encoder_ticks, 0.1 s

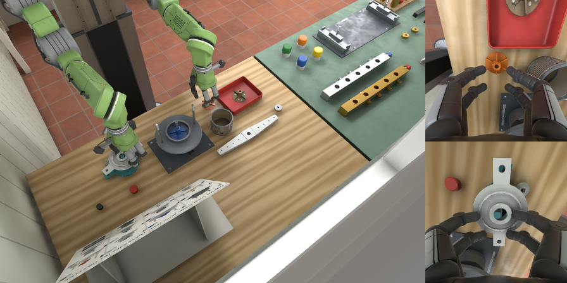R joints -5 -12 47 66 133 124 -54, 476 -175 49, 0 -6 -100, -97 -26 1, 48, tips 18 -32 131, 18 32 132, -18 24 129, -18 -24 129. L joints -6 -30 61 67 138 121 -36, 423 163 52, 0 0 -100, 100 0 0, 34, tips 18 25 147, 18 -25 147, -18 -25 146, -18 25 146. Torso joints 841. Base. Camera 1019 -218 901, -43 30 -85, 58 82 0
1987,1906,2580,2795,3563,3461,1439,48,18,-32,131,18,32,132,-18,24,129,-18,-24,129,1980,1710,2740,2812,3620,3428,1642,34,18,25,147,18,-25,147,-18,-25,146,-18,25,146,841,0,0,2048

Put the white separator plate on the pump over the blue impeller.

1985,1902,2605,2795,3542,3495,1418,44,18,-29,129,18,30,132,-18,27,130,-18,-27,130,1981,1710,2740,2812,3621,3428,1642,34,18,25,147,18,-26,147,-18,-25,146,-18,24,147,841,0,0,2048
